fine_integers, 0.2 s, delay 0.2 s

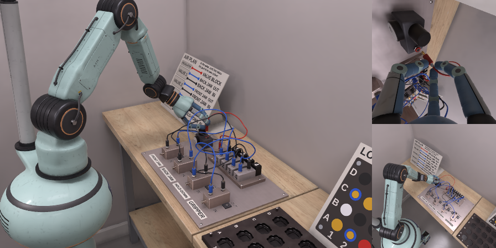R 563 15 112, 59 -53 -60, 50 -35 80, 11, tips 0 -21 146, 9 5 148, -8 4 147. Camera -279 -1015 755, 53 73 -44, 81 -59 -2
56251,1550,11218,20197,9936,4159,1099,0,-2139,14620,880,472,14757,-817,402,14718

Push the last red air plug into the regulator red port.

56202,1589,10734,19748,10268,3228,827,0,-2136,14618,671,394,14672,-655,426,14663
